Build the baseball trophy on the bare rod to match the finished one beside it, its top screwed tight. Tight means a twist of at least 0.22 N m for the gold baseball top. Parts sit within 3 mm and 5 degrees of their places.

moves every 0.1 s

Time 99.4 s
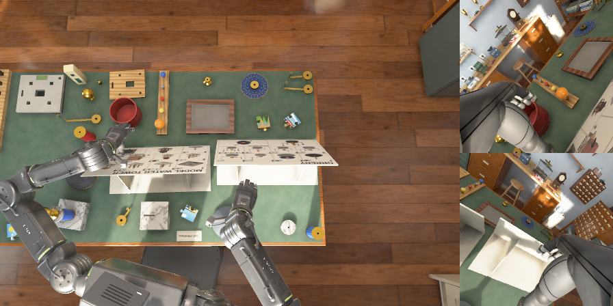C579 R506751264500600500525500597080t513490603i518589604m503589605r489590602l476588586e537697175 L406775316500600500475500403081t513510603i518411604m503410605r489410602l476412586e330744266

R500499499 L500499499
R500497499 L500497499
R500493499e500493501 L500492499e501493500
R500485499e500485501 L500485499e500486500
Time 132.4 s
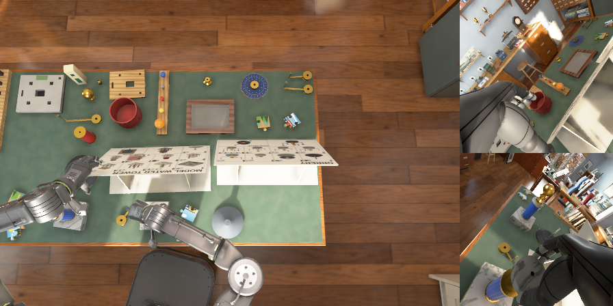C579 R423778251501600500403501526051t513507605i520571605m506571605r492536547l482535543e509723210 L394739280500600500475500403081t513510603i518411604m503410605r489410602l476412586e318709230

R500505499
R501505499
R501505499
R501505498
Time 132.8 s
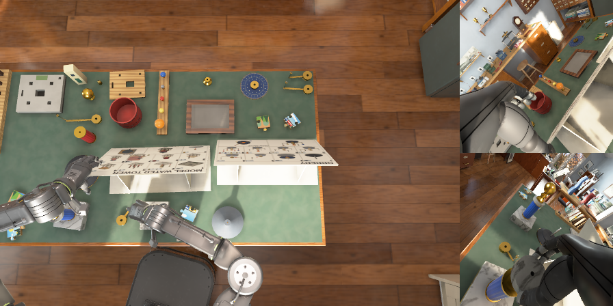C579 R423780251501600500403501526051t513507605i520571605m506571605r492536547l482535543e509724210 L394739280500600500475500403081t513510603i518411604m503410605r489410602l476412586e318709230

R501506498
R501506498
R501506498
R501506499
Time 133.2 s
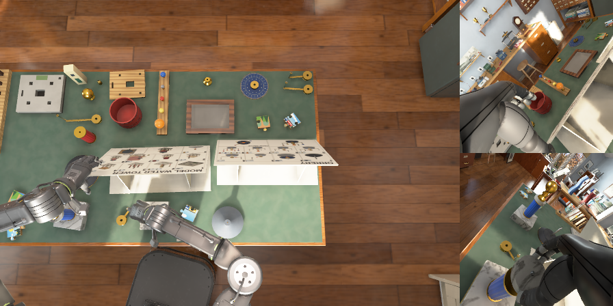C579 R423782251501600500403501526051t513507605i520571605m506571605r492536547l482535543e509725210 L394739280500600500475500403081t513510603i518411604m503410605r489410602l476412586e318709230

R501506499
R501505499
R501505498
R501506499
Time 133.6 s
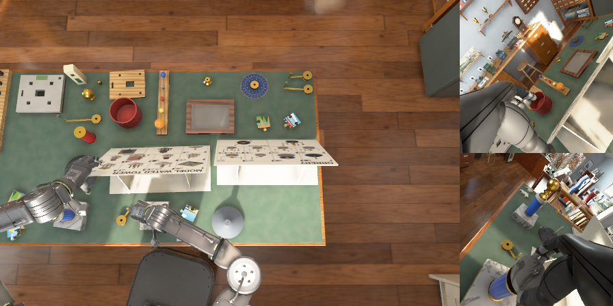C579 R423784251501600500403501526051t513507605i520571605m506571605r492536547l482535543e509727210 L394739280500600500475500403081t513510603i518411604m503410605r489410602l476412586e318709230

R501506499
R501506499
R501505499
R501505499
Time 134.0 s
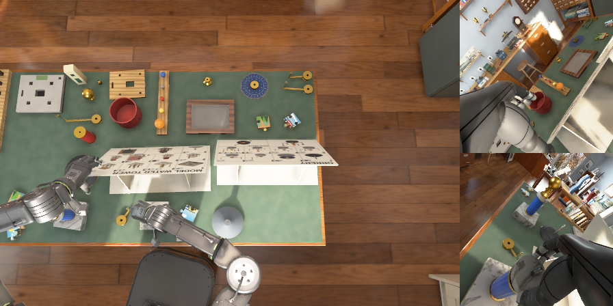C579 R423787251501600500403501526051t513507605i520571605m506571605r492536547l482535543e508728210 L394739280500600500475500403081t513510603i518411604m503410605r489410602l476412586e318709230

R501506499
R501506499
R501506499
R501506498
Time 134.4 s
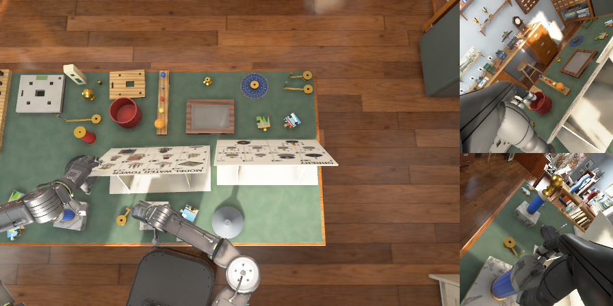C579 R423789251501600500403501526051t513507605i520571605m506571605r492536547l482535543e508729209 L394739280500600500475500403081t513510603i518411604m503410605r489410602l476412586e318709230

hold
hold
R501500499
Rt500523497
